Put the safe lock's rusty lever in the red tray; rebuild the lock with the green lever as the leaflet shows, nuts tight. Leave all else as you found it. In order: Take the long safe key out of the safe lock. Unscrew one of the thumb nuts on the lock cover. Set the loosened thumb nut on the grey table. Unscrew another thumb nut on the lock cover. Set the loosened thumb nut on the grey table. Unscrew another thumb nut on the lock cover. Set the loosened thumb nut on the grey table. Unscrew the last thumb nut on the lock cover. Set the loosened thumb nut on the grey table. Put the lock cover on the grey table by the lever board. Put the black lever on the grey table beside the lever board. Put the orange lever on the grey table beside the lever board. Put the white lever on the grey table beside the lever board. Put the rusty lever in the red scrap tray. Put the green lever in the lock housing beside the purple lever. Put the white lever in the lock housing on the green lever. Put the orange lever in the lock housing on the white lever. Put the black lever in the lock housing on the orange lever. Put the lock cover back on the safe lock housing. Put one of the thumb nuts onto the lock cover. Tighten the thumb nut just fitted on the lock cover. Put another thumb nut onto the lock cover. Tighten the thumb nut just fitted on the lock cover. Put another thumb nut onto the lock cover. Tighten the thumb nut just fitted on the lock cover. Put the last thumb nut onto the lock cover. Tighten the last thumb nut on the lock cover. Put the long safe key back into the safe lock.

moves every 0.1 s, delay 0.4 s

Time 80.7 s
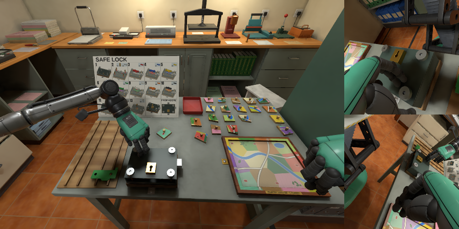C541 R573577281500600500400500508000t515564615i521543622m505540619r490542557l478541552e622567214 L467608328500600500424500565048t515489624i523426625m506426625r490460566l479461560e398552284 E506534

Rt499492504i500501500
Ri499499499m501506504r500499502
Rt500494503i499498498m501505503l500499501
Rt500498502i499497499m500503502
Rt501499501i499497499 Lt500497500i500504500m500504500
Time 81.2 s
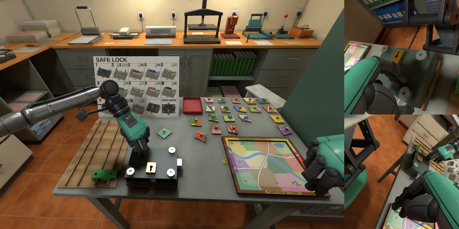C541 R573577281500600500400500508000t516563616i523545624m505539619r490542557l478541552e622567214 L467608328500600500424500565039t515480624i523427625m506427625r490460566l479461560e397552284 E506534

Rt501498501r500500499l500501500 L500501500t500496500
Rt501495502i499498499m500504502 Lt500496500i500504500m500505500
Rt501497502 Lt500496500i500504500m500505500
Rt502503498i497493496m500500501r500501499l501500499 Lt500496500i500504500m500505500
Lt500496500i500504500m500505500
Ri496493497r500501499 Lt500496500i500504500m500505500
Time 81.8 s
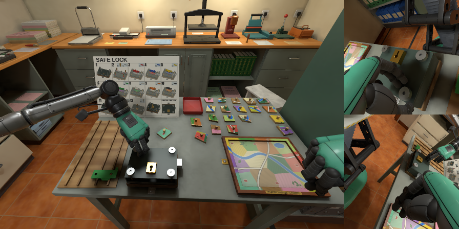C541 R573577281500600500400500508000t515564616i523545623m505539619r490542558l478541553e622567214 L467608328500600500424500565032t515477624i523430625m506430625r490460566l478461560e397552284 E506534

Ri497495498l500500499 Lt500496500i500504500m500505500
Rt502499501i497495498 Lt500496500i500504500m500505500
Ri498495498r500500499 Lt500495500i500505500m500505500
Rt502499501i498497498 Lt500495500i500505500m500506500
Rt502497502i499498499m500501501l501500500 Lt500495500i500505500m500506500
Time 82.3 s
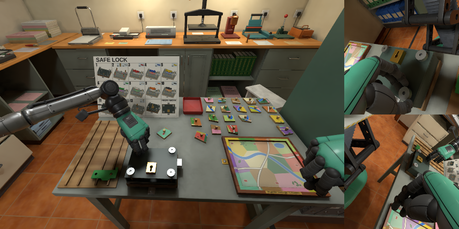C541 R573577281500600500400500508000t515567614i523544623m505540619r490543557l478541552e622567214 L467608328500600500424500565020t515472624i523436625m506437625r490460566l478461560e397552284 E506534

Rr500500501 Lt500500499i500506500m500501500
Rt503500500i499496498m501500500 Lm500500499
Rt502499500i499497498m500501500 Lt500492498i499503498m500505497r500500499
Rt502497501i499498499m500502501 Lt501487498i498504498m500508497r500500497l500500497
Rl500500501 Lt501484496i498506497m500509496l501500497
